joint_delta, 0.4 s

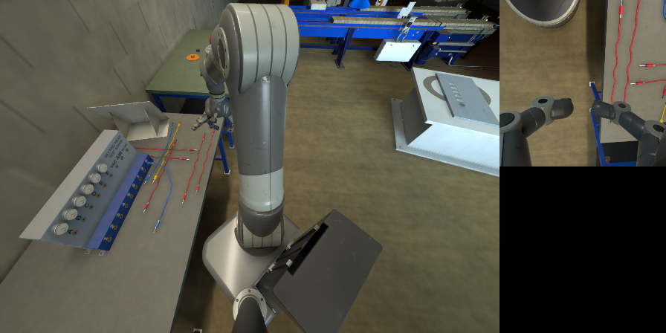R joints 42 17 18 108 -20 63 -77, 514 -211 1121, 4 3 -100, 80 60 5, 23, tips 0 -24 158, 30 125 157, 0 22 160, -30 122 159. Torso joints 841. Base. Head -44 56. Camera -10 107 1698, 40 -38 -83, -70 -72 0

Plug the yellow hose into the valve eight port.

R498500500499498501502501t500500500i500500500m500500500r500503497 B554500500
